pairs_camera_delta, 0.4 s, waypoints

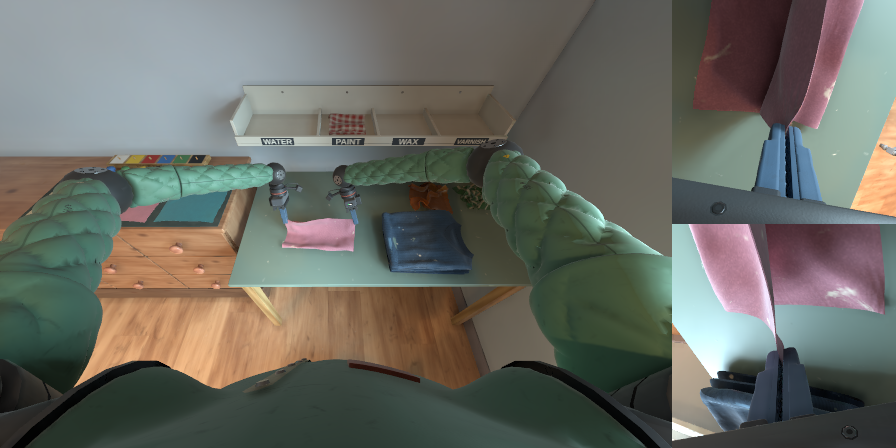R 86 -14 989, 27 85 45, 0 -47 88, 2. L -223 -17 989, 10 88 46, 0 47 -88, 2. Base. Head 0 52. Camera 1621, 0 -61 -79

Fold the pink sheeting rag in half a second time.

R: position x=+2 y=-3 z=+33 rotation rx=-4.1 ry=+0.0 rz=+0.0 grip=-1 | L: position x=+0 y=-3 z=+33 rotation rx=-4.1 ry=-0.2 rz=+0.1 grip=-2 | base forward=+0 left=+0 turn_left=+0.0
